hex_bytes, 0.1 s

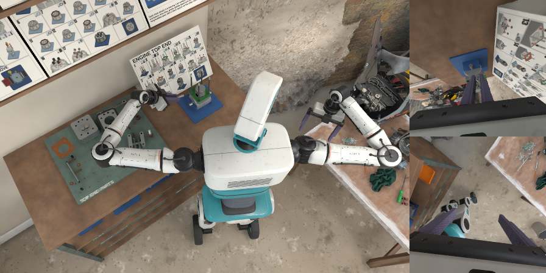R 550 1286 669, -8 98 -19, 91 0 -41, 128. L -122 1309 875, 55 70 46, -54 -12 83, 12. Base. Camera 1465, 2 89 45, 100 -2 0

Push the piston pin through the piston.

8008008008008008000007B37D18408237467AFFF1800800800
